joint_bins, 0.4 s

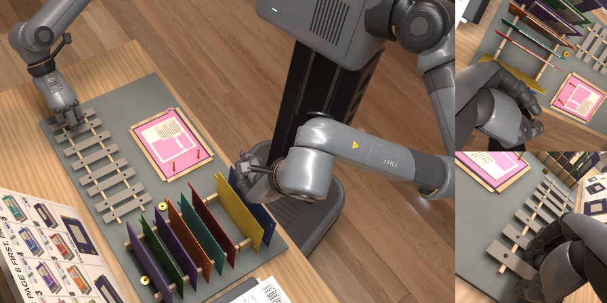R joints 13 67 -23 85 105 -67 -78, 487 -405 30, 0 0 -100, 26 97 0, 27, tips 17 25 124, 25 69 125, 6 69 124, -13 40 66. L joints 30 57 -23 125 99 -91 111, 432 85 257, -50 -79 -36, -34 -20 92, 5, tips 17 -36 124, 24 -58 124, 6 -58 124, -14 -58 121. Torso joints 729. Camera 903 357 1091, -47 -31 -83, -63 77 6

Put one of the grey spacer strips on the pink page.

128 127 128 127 128 128 127 42 128 132 128 127 122 127 128 124 128 128 128 128 128 128 128 128 128 128 128 14 128 128 128 128 128 128 128 128 128 128 128 128 128
